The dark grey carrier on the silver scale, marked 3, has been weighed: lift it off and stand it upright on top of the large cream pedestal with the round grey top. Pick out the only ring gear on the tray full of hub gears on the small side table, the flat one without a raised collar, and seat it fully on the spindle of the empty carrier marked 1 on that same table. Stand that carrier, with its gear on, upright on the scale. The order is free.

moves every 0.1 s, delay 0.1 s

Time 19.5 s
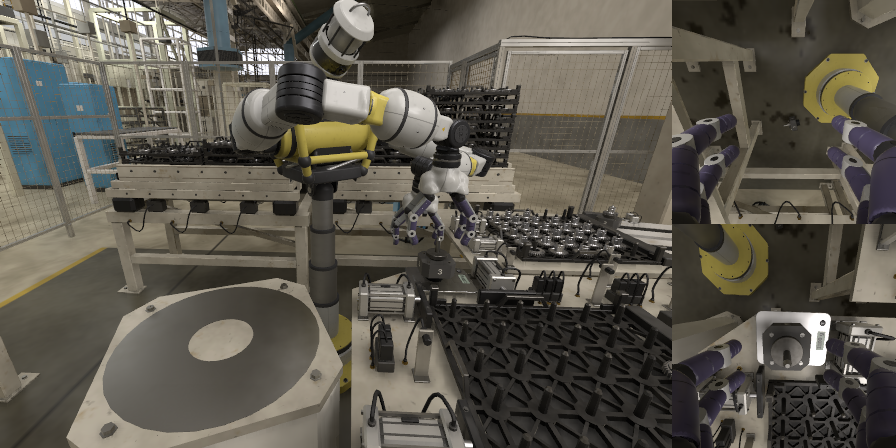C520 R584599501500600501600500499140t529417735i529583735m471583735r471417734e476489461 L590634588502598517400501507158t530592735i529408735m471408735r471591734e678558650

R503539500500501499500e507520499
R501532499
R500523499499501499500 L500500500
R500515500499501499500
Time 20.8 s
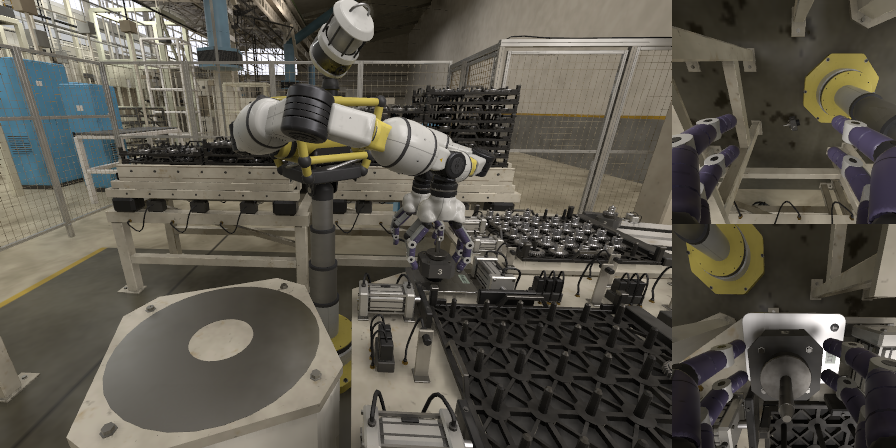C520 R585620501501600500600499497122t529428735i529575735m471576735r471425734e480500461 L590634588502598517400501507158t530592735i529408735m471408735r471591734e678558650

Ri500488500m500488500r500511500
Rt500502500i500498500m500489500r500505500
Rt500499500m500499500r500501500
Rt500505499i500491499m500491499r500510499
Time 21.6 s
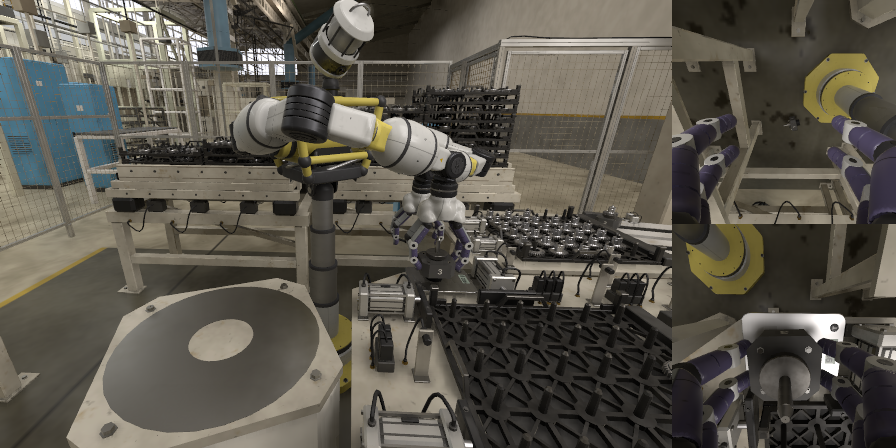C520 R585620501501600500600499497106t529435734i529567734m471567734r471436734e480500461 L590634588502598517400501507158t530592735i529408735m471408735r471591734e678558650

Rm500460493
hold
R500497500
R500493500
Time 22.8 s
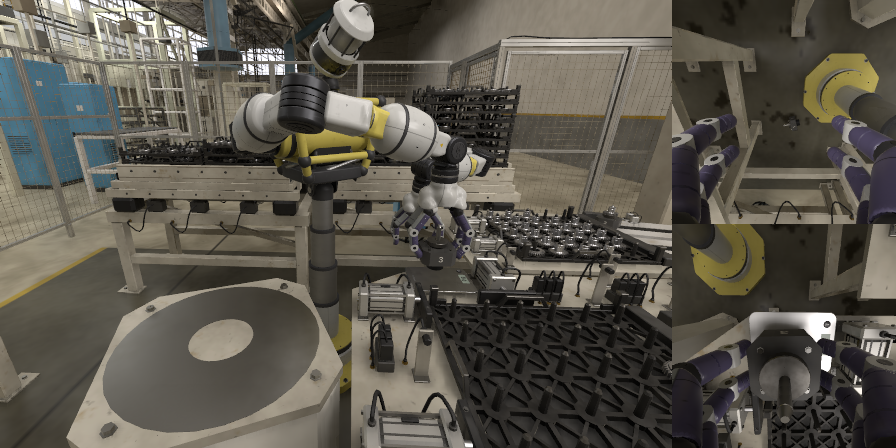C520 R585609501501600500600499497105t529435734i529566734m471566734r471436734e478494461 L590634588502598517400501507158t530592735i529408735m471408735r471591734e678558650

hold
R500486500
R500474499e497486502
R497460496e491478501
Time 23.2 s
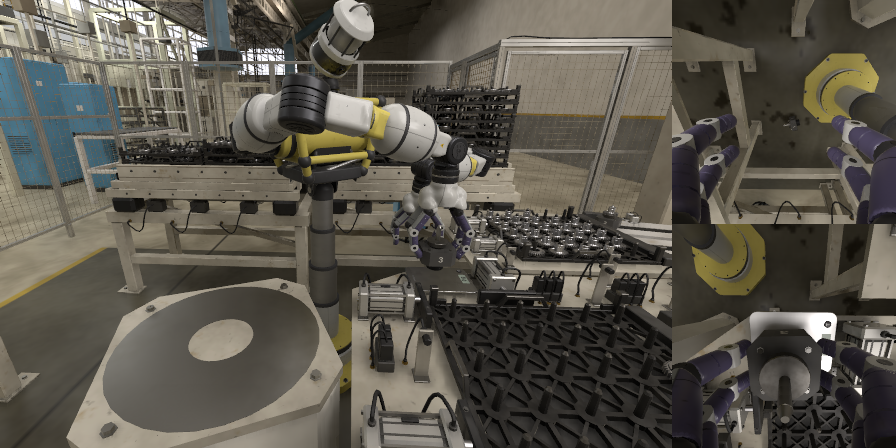C520 R584608501500600500600500497105t529435734i529566734m471566734r471436734e478494461 L590634588502598517400501507158t530592735i529408735m471408735r471591734e678558650

R490455495e485477498
R476459488e472477492
R462469481e461482486
R453482478e453488482
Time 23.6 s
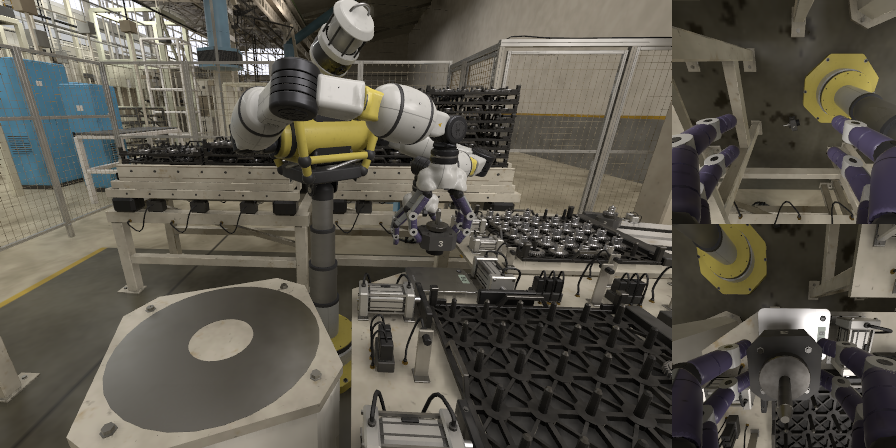C520 R580592498501600500600499497105t529435734i529566734m471566734r471436734e471485459 L590634588502599517400501507158t530592735i529408735m471408735r471591734e678558651

R451491478e453494482
R450497479e453497484
R449498479e452498486
R447497477e451499488 L500500500
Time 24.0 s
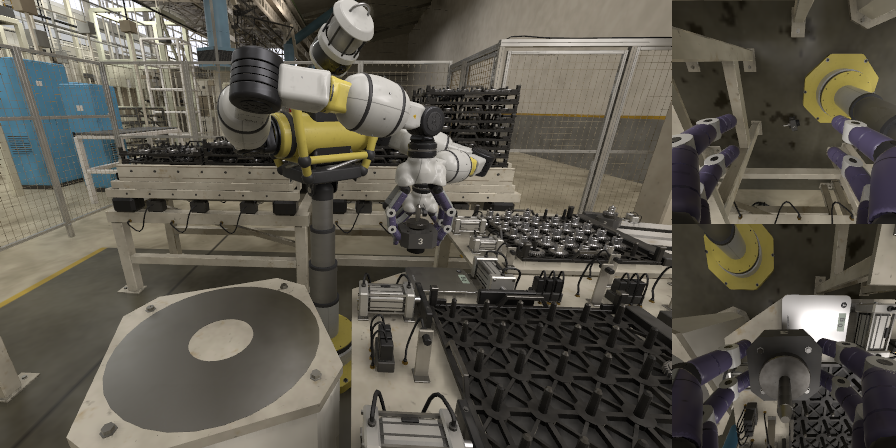C520 R561588489503600499600497497105t529435734i529566734m471566734r471436734e449482452 L590634588502599517400501507158t530592735i529408735m471408735r471591734e678558651

R447496474e448500489
R449495475e449501492
R449495476e450501495
R451495479e453502497
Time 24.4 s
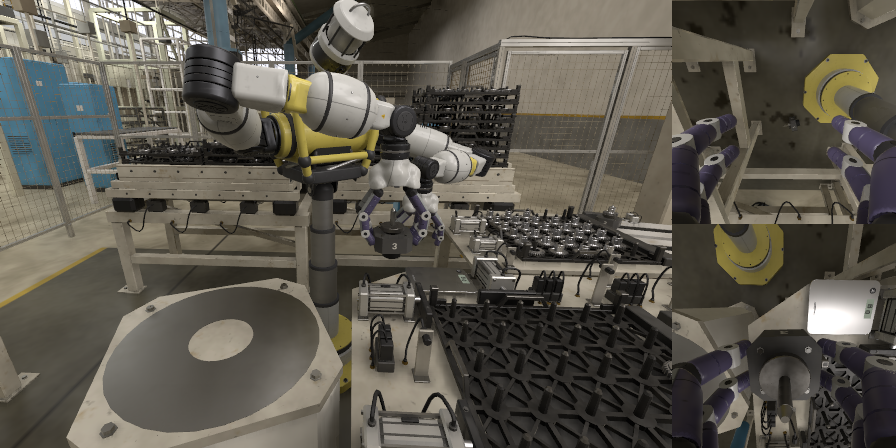C520 R539588479503600500600497497105t529435734i529566734m471566734r471436734e425482446 L590634588502599517400501507158t530592735i529408735m471408735r471591734e678558651

R451495480e453502499
R451496479e452503501
R450497479e452505503
R451497481e452506505
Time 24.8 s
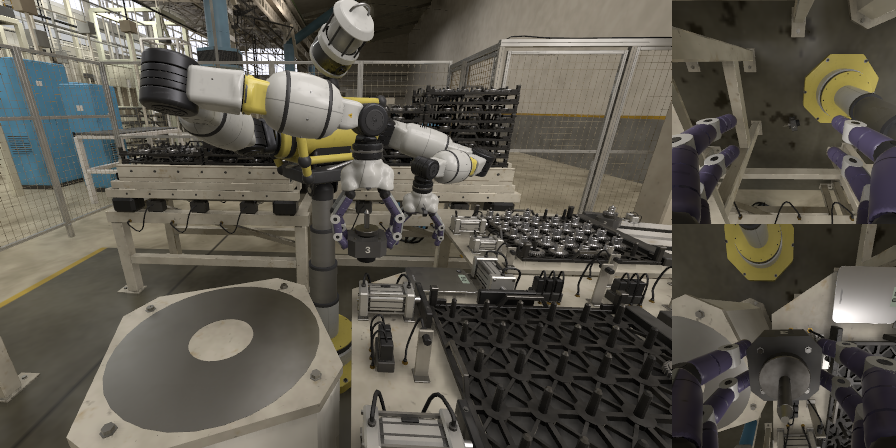C520 R518587470502600500600498497105t529435734i529566734m471566734r471436734e402484446 L590634588502599517400501507158t530592735i529408735m471408735r471591734e678558651

R451497482e452507507
R450498481e452509509
R450499480e453510511
R450499478e453512513
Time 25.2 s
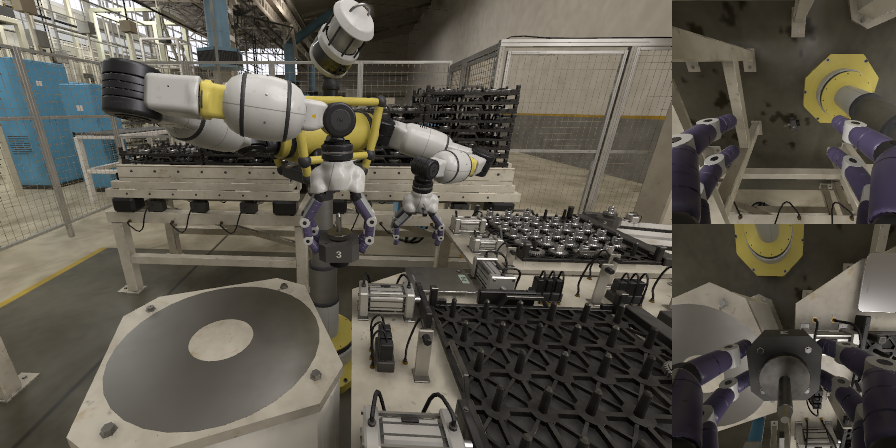C520 R497587462502600500600498497105t529435734i529566734m471566734r471436734e379489449 L590634588502599517400501507158t530592735i529408735m471408735r471591734e678558651

R450498477e454514515
R448499476e455516517
R449503478e455516519
R450510480e460519519
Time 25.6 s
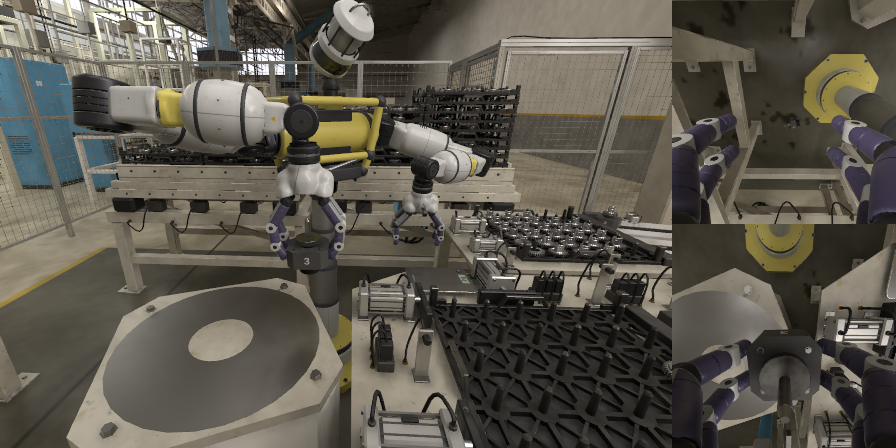C520 R476587453502600500600498498105t529435734i529566734m471566734r471436734e357496456 L590634588502599517400501507158t530592735i529408735m471408735r471591734e678558651

R453517482e463521519
R461528484e473520515
R470537487e481518511
R482542493e493514504
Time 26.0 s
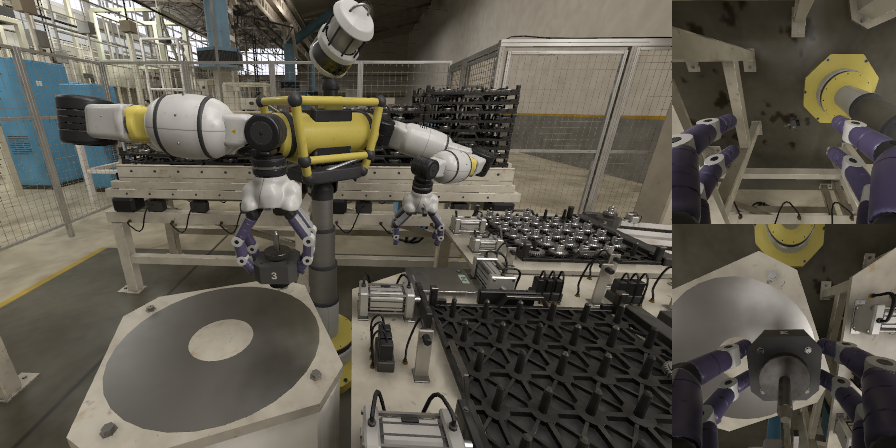C520 R457595445502600501600498497105t529435734i529566734m471566734r471436734e339505464 L590634588502599517400501507158t530592735i529408735m471408735r471591734e678558651

R491543498499501502500e500510499
R498535501e504506496
R500528500e505505496
R501520500e504504497
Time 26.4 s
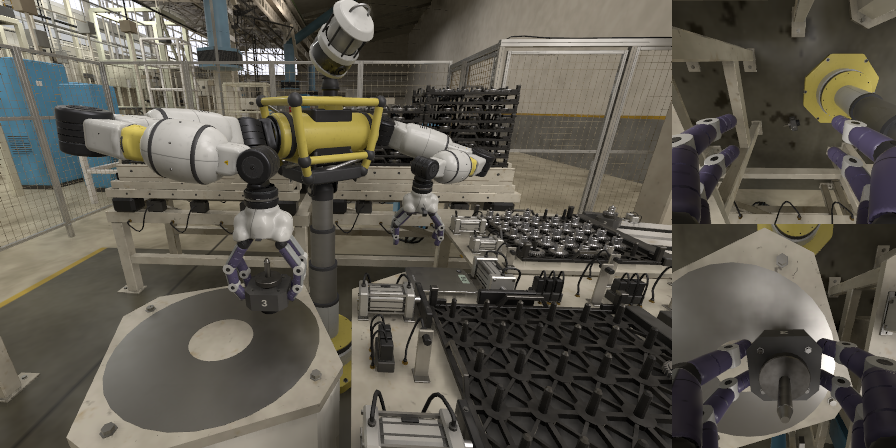C520 R452614443500600501600500496105t529435734i529566734m471566734r471436734e337511465 L590634588502598517400501507158t530592735i529408735m471408735r471591734e678558650

R499516501e501505499
R500512501e500502500
R500511501
R501507500
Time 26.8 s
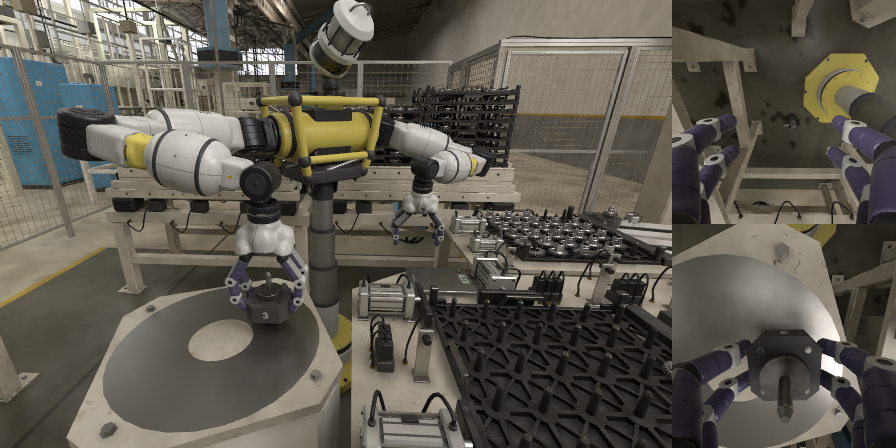C520 R452622443500600500600500496105t529435734i529566734m471566734r471436734e339512463 L590634588502598517400501507158t530592735i529408735m471408735r471591734e678558650

R500503500
R500500500
hold
hold
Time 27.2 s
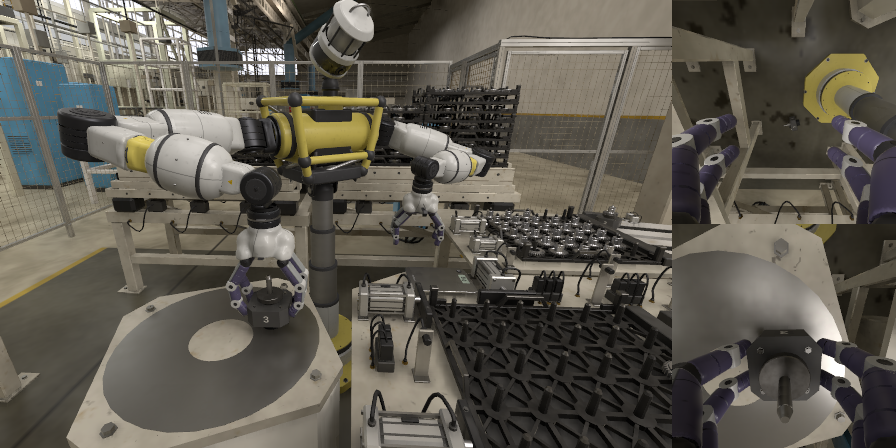C520 R452625443500600500600500496105t529435734i529566734m471566734r471436734e339513463 L590634588502598517400501507158t530592735i529408735m471408735r471591734e678558650

R500502500t500512499i500480498m500480498r500521498
R500501499t500500499i500499500m500500501r500501500
R500500499t500498500i500502500m500502500r500498500
R499498499t500496500i500504500m500504500r500496500
R499491499t500490500i500510500m500510499r500490500
R500481500t500482500i500519500m500518499r500481500
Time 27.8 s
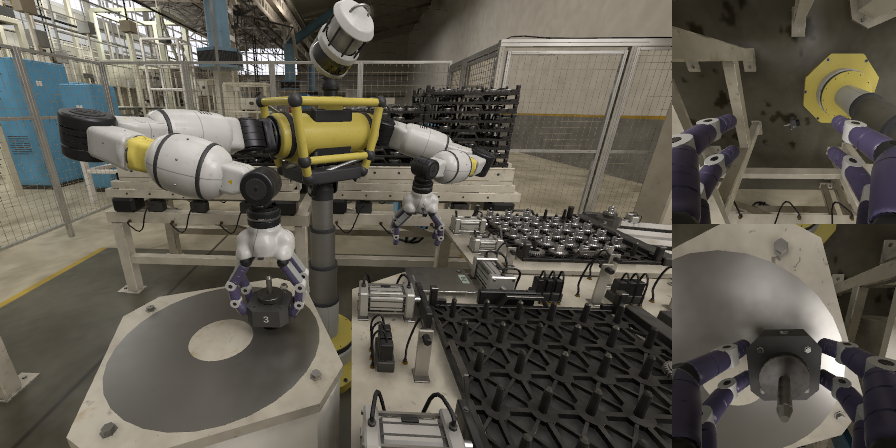C520 R452624443500600500600500497111t529432734i529569734m471569735r471433734e339513463 L590634588502598517400501507158t530592735i529408735m471408735r471591734e678558650

R501469501t500487500i500513500m500513500r500486500
R502459502i500506500m500506500r500493500
R501450500t500500501e497488503
R499447499e498485503
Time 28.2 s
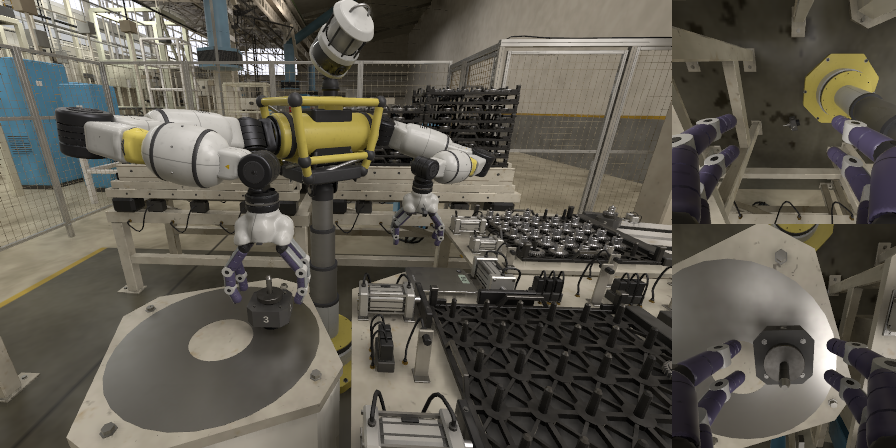C520 R452612443501600499600499496142t529417734i529584735m471584734r471417734e337511465 L590634588502598517400501507158t530592735i529408735m471408735r471591734e678558650

R498446499e500485502
R499451501e503487500
R500458501e504488499
R500469502e505490498
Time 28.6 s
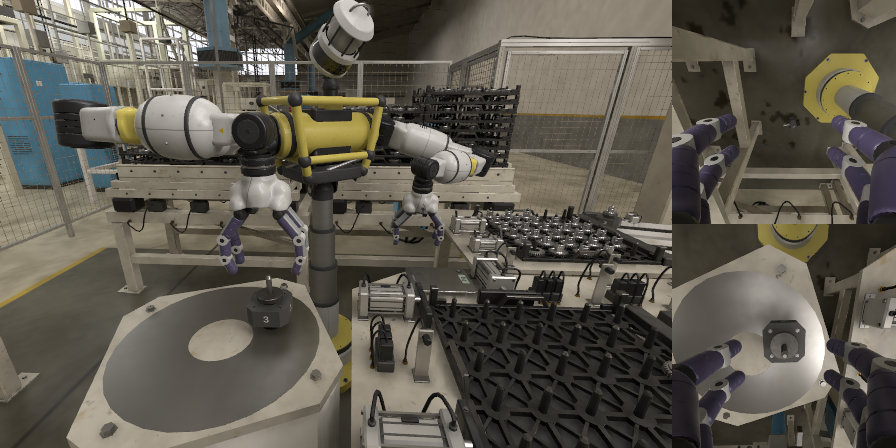C520 R452590443501600499600498496141t529417735i529584735m471583734r471417735e335506467 L590634588502598517400501507158t530592735i529408735m471408735r471591734e678558650

R500483501
R500494500
hold
hold
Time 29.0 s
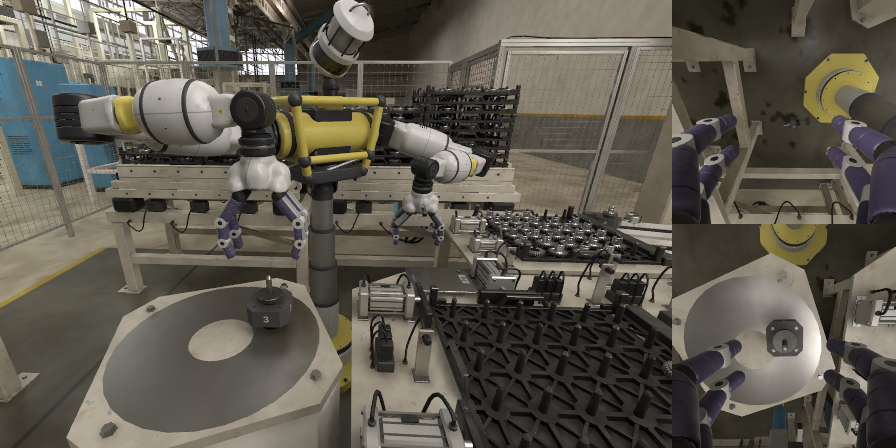C520 R451581443501600500600499496141t529417735i529584735m471583734r471417735e336504467 L590634588502598517400501507158t530592735i529408735m471408735r471591734e678558650

hold
hold
L500501500
L499503500500499500500
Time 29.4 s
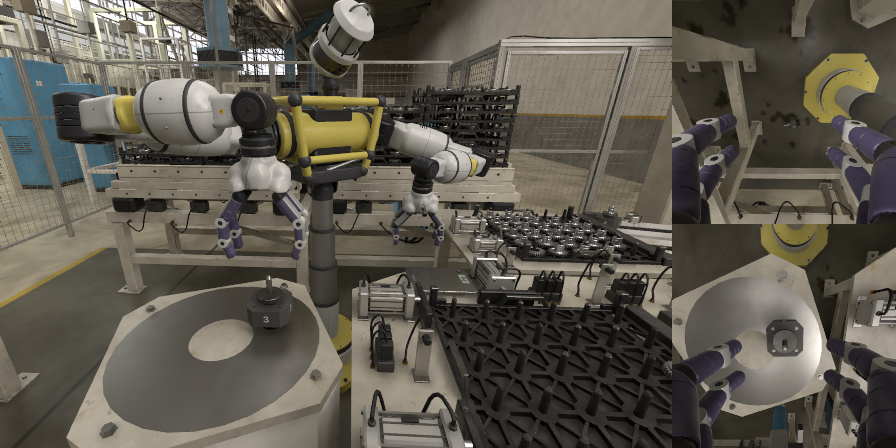C520 R451581443500600500600500496141t529417735i529584735m471583734r471417735e336503467 L590634588502598517400501507158t530592735i529408735m471408735r471591734e678558650

L498505501500498500500
L497506501499497501500
L496507500499496501500e499510507
L496509500499495501500
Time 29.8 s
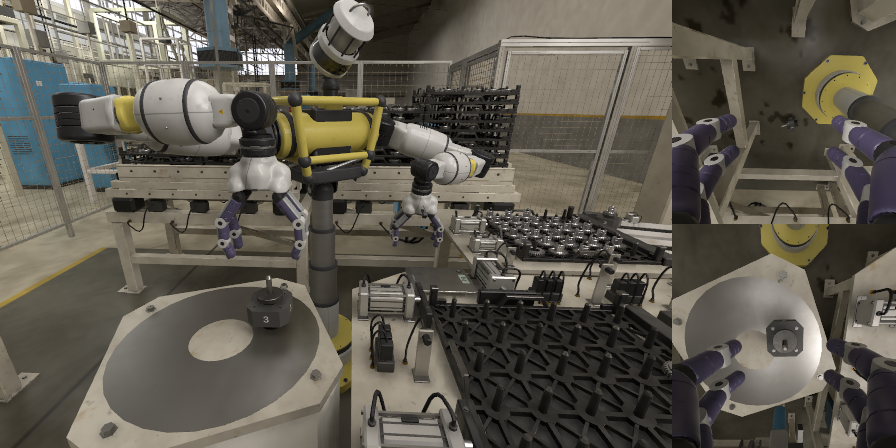C520 R451581443500600500600500497141t529417735i529584735m471583734r471417735e336503467 L589637588501599517400500503158t530592735i529408735m471408735r471591734e677559651

L495511501499495501500
L495512501498495501500e498511510
L494513502498494502500e496514512
L493515503498493502500e496515513
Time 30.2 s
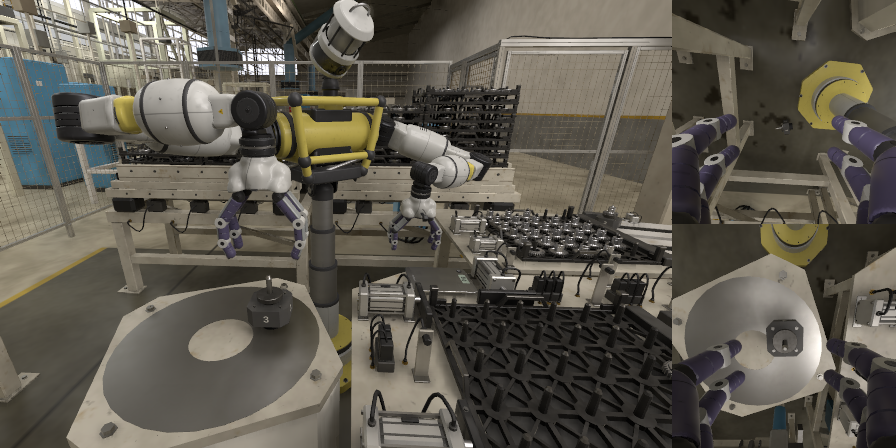C520 R451581443500600500600500497141t529417735i529584735m471583734r471417735e336504467 L587641588498599515400499495158t530592735i529408735m471408735r471591734e676563654

L493515502498492502500e495514512
L492516502498492502500e496514514
L492517503498491502500e494516515
L492519504498491502500e494516516
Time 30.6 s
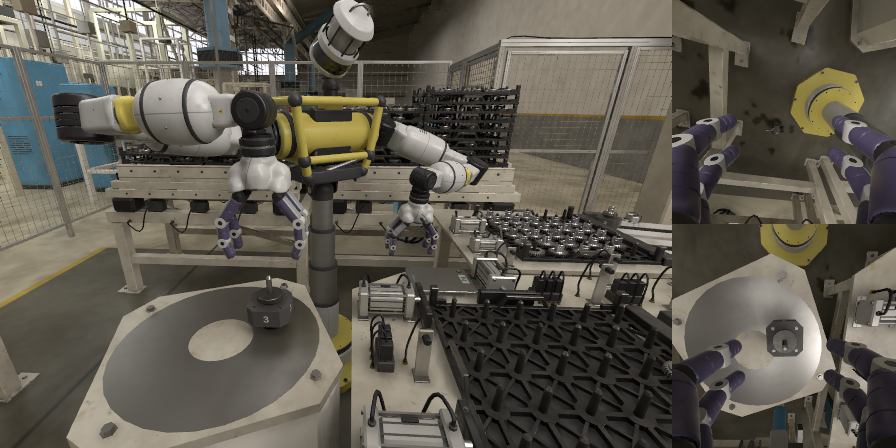C520 R451581443500600500600500496141t529417735i529584735m471583734r471417735e336504467 L583648589494599513401496483158t530592735i529408735m471408735r471591734e674570659

L491519504498490502500e494517518
L490519505498490502500e493517519
L490520506498489502500e493517521
L490521507498489502500e492516522
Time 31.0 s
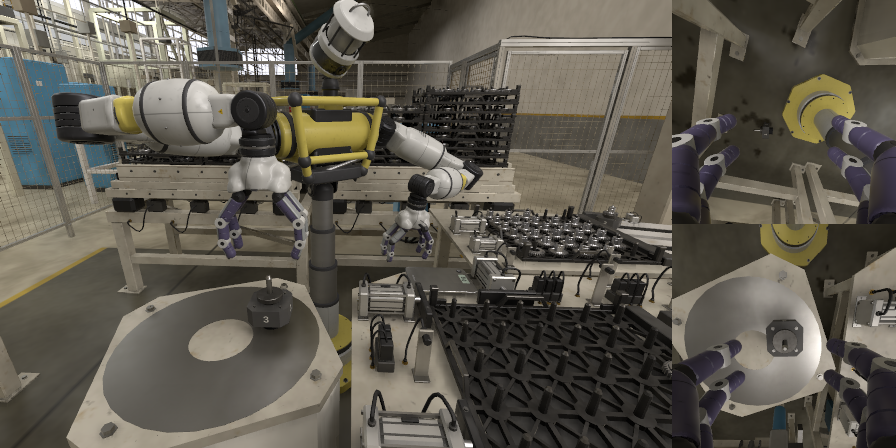C520 R451581443500600500600500496141t529417735i529584735m471583734r471417735e336504467 L579656591489599510405493469158t530592735i529408735m471408735r471591734e672577665

L490521507498488502500e492516523
L490521508498488502500e491516524
L490521509498488502500e490516525
L490521510499488502500e490515526
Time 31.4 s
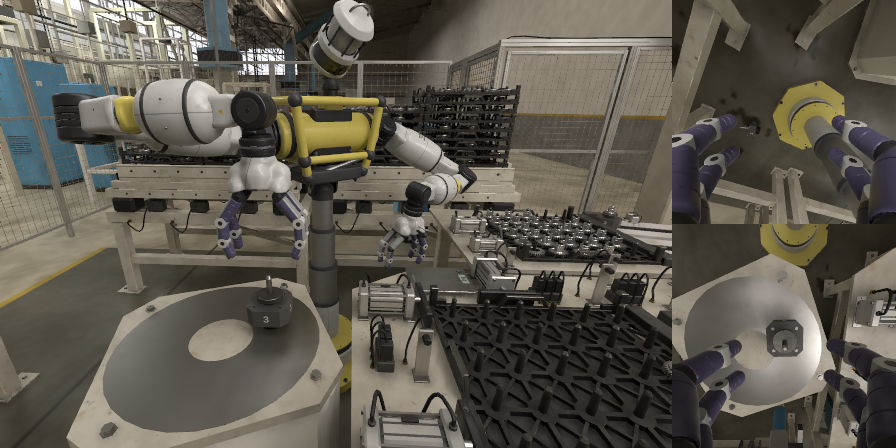C520 R451581443500600500600500496141t529417735i529584735m471583734r471417735e336504467 L575665594485599507413490453158t530592735i529408735m471408735r471591734e668585673

L490521511499487502500e489514526
L490521511499487502500e489513527
L489522512499487502500e489512528
L490521513499487501500e489511528
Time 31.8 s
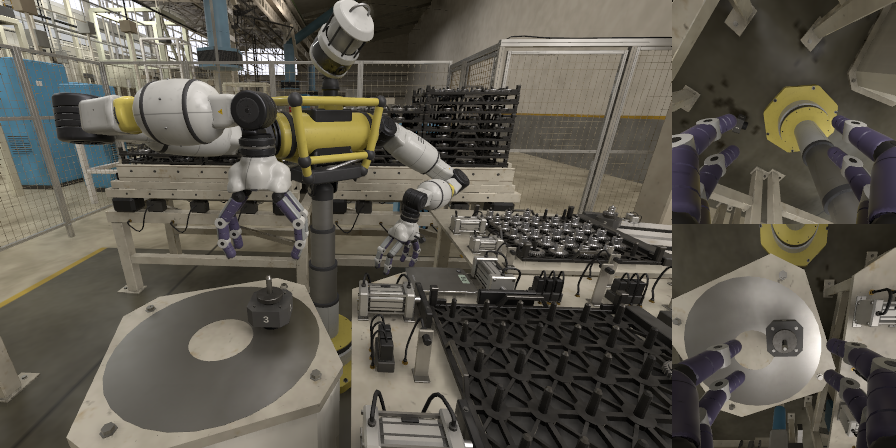C520 R451581443501600500600499496141t529417735i529584735m471583734r471417735e336504467 L570674598481598503424487436158t530592735i529408735m471408735r471591734e664591684

L491520514499488501500e489509528
L490519515499488501500e488508528
L490518515499488501500e488507527
L491517515500488501500e488507527
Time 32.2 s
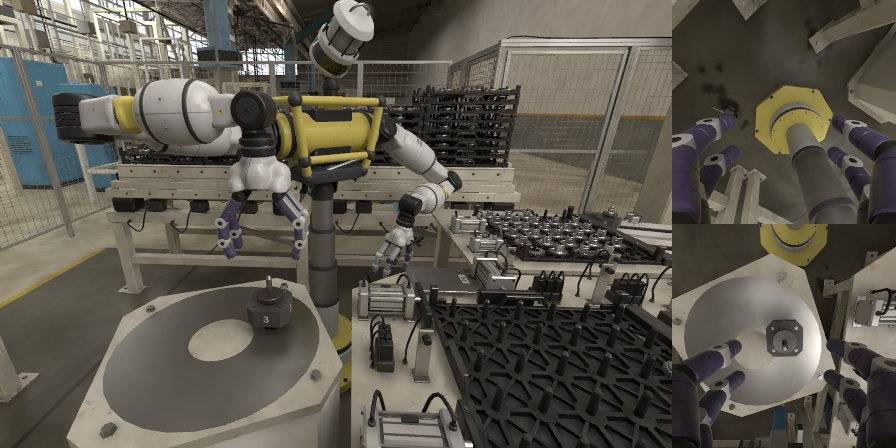C520 R452581443501600500600499496141t529417735i529584735m471583734r471417735e336504467 L566683604479598499438486423158t530592735i529408735m471408735r471591734e659595695

L491517516500488501500e488506527
L491517517500488501500e488504527
L491516518500489501500e489502526
L492514517500489501500e489501525
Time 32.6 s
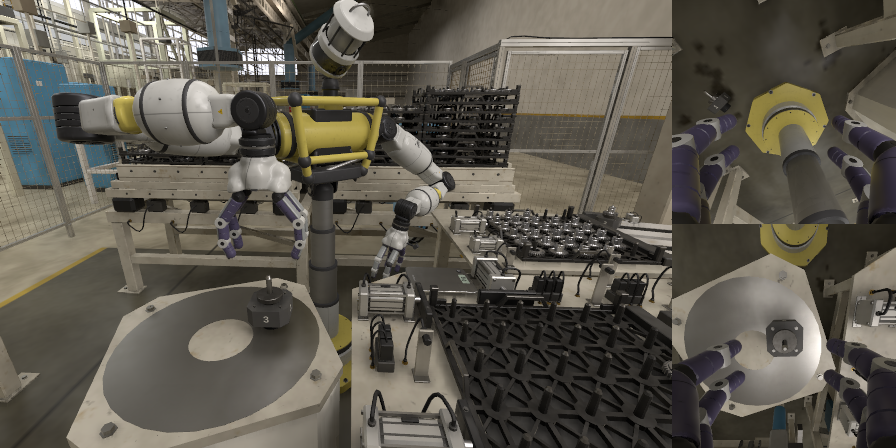C520 R451581443501600500600499497141t529417735i529584735m471583734r471417735e336504467 L562690610477597496453486413158t530592735i529408735m471408735r471591734e653598705

L491514518500489501500e489501525
L492513518501490501500e489500523
L493512518501491501500e489500522
L493511517501491500500
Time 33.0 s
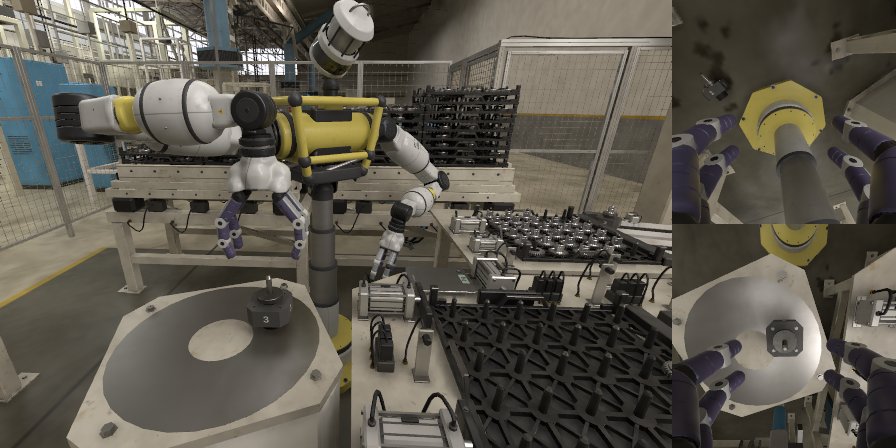C520 R451581443500600500600500496141t529417735i529584735m471583734r471417735e336504467 L559696618476597494467486406158t530592735i529408735m471408735r471591734e649599715

L492510517500491500500
R500500500 L493509516500492500500
L494508516501493501500e491497518
L495508515501493501500
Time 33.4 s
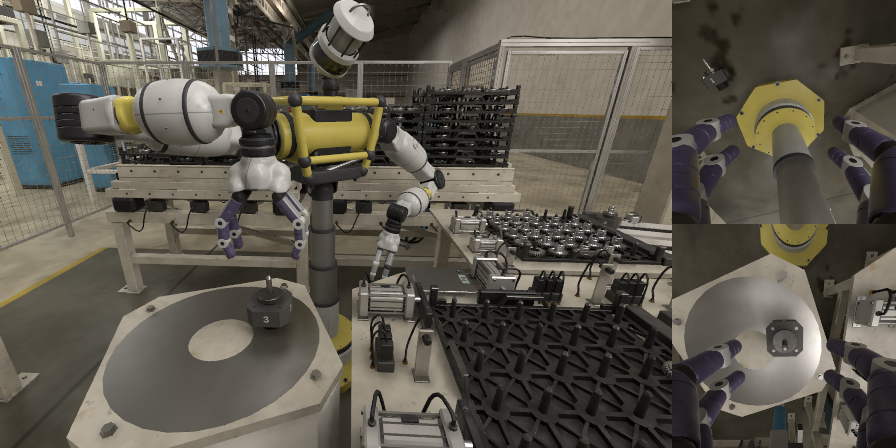C520 R451581443500600500600500496141t529417735i529584735m471583734r471417735e336504467 L556700624477597492480487403158t530592735i529408735m471408735r471591734e645598724

L494507515501493500500
L495506513500494500500
L495505513501495500500
L496504512501495500500e493498512
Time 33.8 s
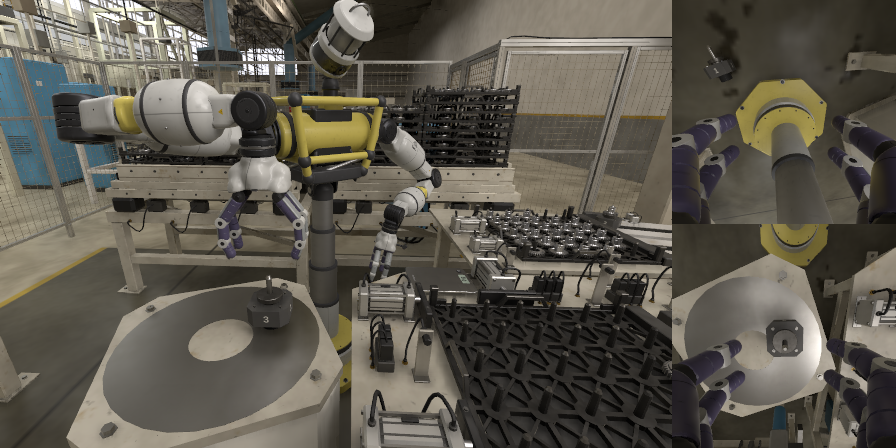C520 R451581443500600500600500496141t529417735i529584735m471583734r471417735e336504467 L554703630477597491490488401158t530592735i529408735m471408735r471591734e642597730

L496504510501496500500e494499511
L496503509501496501500e495497510
L497503508500497500500e496497508
L497502507500497500500e497497507
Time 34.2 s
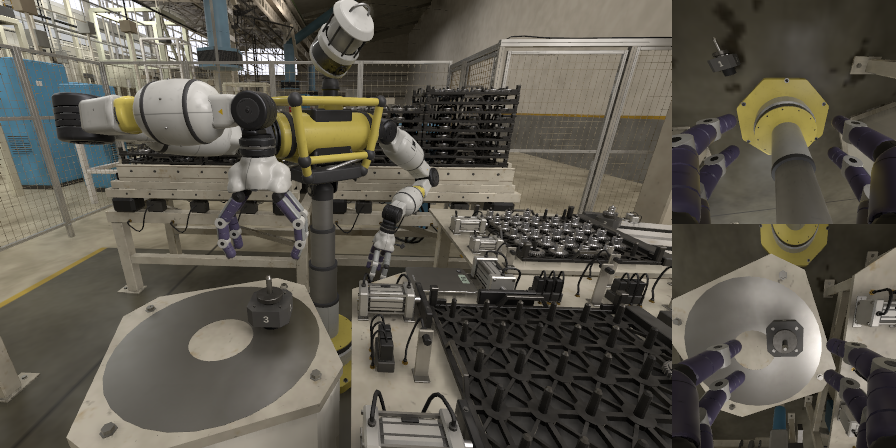C520 R451581443500600500600500496141t529417735i529584735m471583734r471417735e336504467 L552705634477597490496489401158t530592735i529408735m471408735r471591734e639596735

L498502506e498499505
L499501504500499500500e499499503
L499501502500499500500e499499502
hold
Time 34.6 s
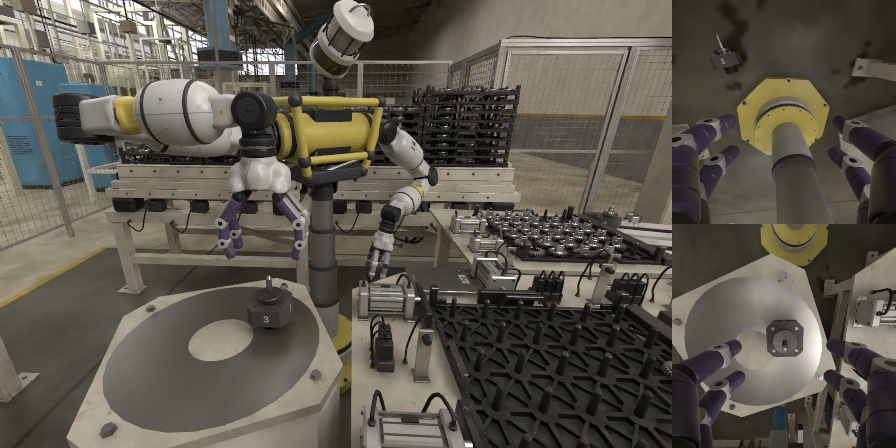C520 R451581443500600500600500496141t529417735i529584735m471583734r471417735e336504467 L551705637477597489499489401158t530592735i529408735m471408735r471591734e639595737

hold
hold
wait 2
L500502501501499501500
L499505504502497502500
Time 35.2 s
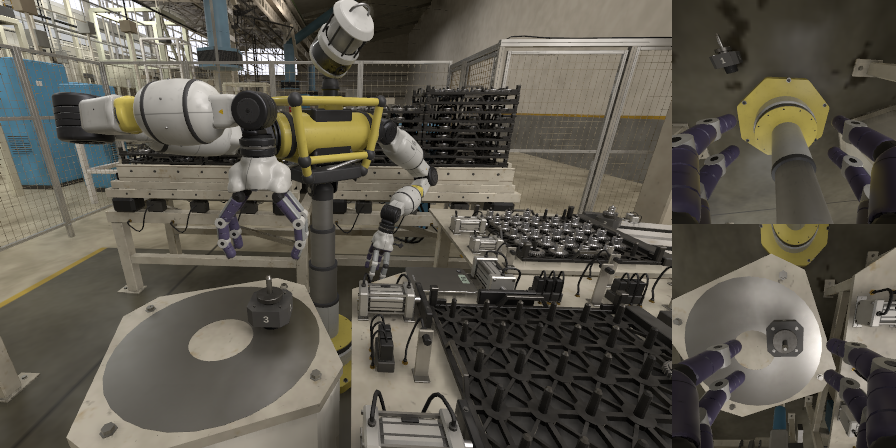C520 R451581443500600500600500497141t529417735i529584735m471583734r471417735e336503467 L551705637477597490499489401158t530592735i529408735m471408735r471591734e638595737

L497511508504495503500
L495517512507492504500
L493522516510488505500e497506498
L491525520512485506500e498505498
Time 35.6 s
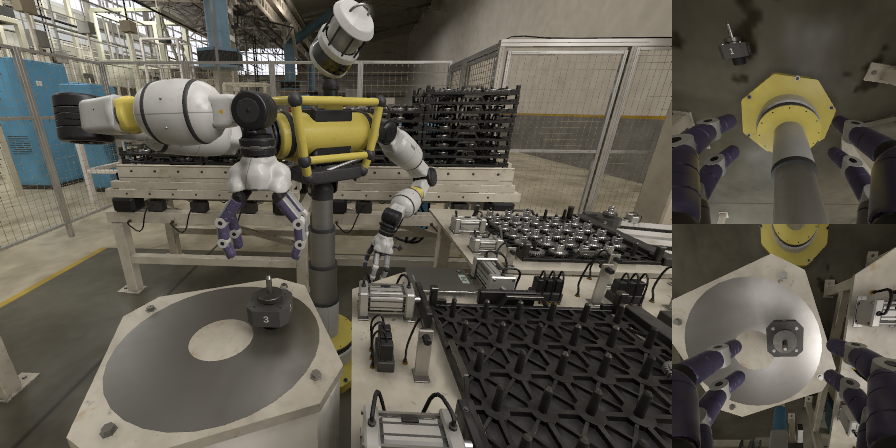C520 R451581443500600500600500496141t529417735i529584735m471583734r471417735e336503467 L549711641473596495509497400158t530592735i529408735m471408735r471591734e637596738

L490529523513482507500e497505499
L489533525516478508500e495506499
L488535527518475509500e494507499
L488535528520472509500e494507498
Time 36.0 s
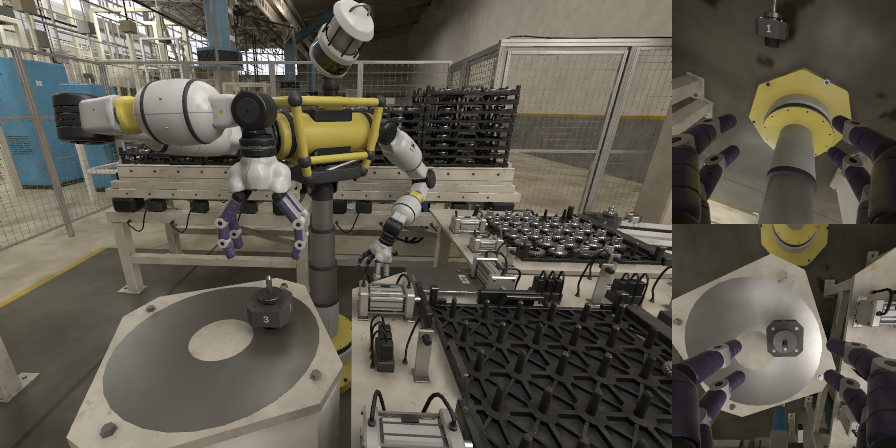C520 R451581443500600500600500497141t529417735i529584735m471583734r471417735e336504467 L544724651463593506537521409158t530592735i529408735m471408735r471591734e635598737

L488536529522470508500e494508498
L489535528523468507500e493508498
L491534526525466507500e492509499
L493534524526464506500e491509499
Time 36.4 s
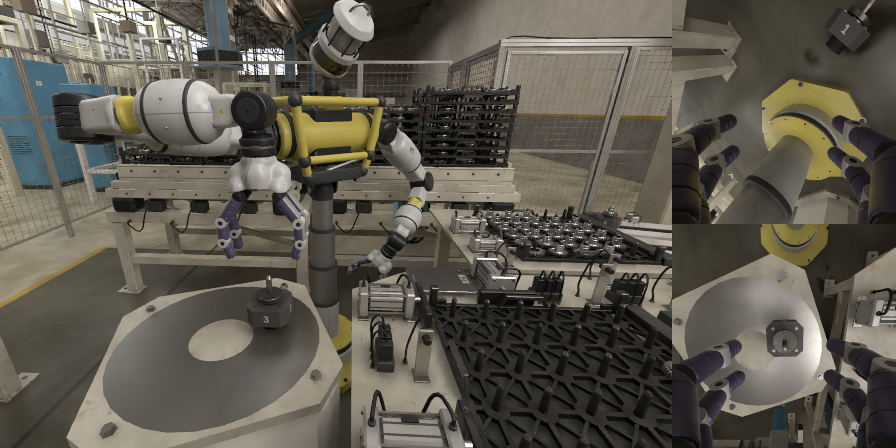C520 R451581443500600500600500496141t529417735i529584735m471583734r471417735e336504467 L538739663447583515567552447158t530592735i529408735m471408735r471591734e632602736

L495534521527463504500e491509498
L498535520528462503500e491509498
L501535516528461502500e490509499
L505535514528462501500e490508499
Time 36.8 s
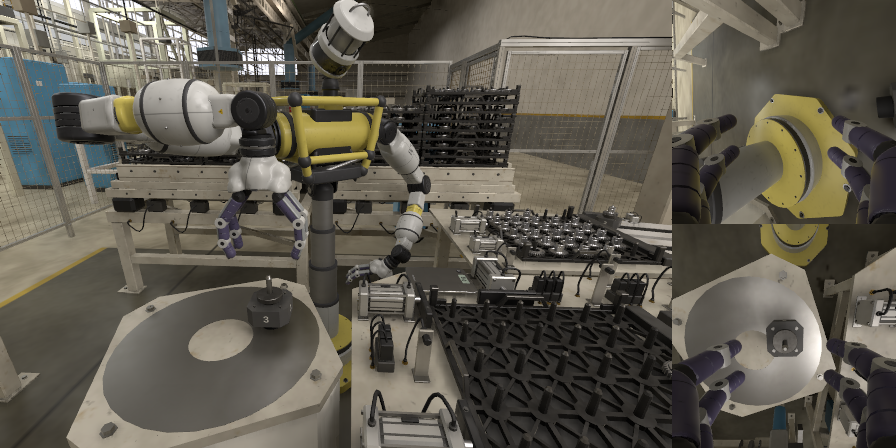C520 R451581443500600500600500496141t529417735i529584735m471583734r471417735e336504467 L536753672432572514574566514158t530592735i529408735m471408735r471591734e628607735

L509534513528463500500e491508499
L512533511526464499500e492507500
L515533511525465498500e493506500
L517532511524467498500e493505500
